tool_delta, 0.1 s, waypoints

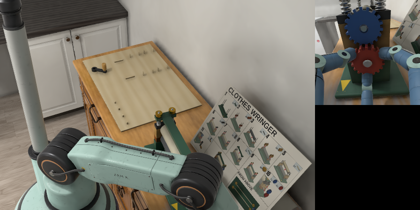R 133 975 636, -34 0 94, 77 58 28, 38, tips 0 -27 145, 24 13 146, -24 13 145. Base. Camera 1061, 0 67 74, 100 -1 0

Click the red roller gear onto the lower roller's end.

R501500507501499500485t499528486i469480480m533479477 B500500500
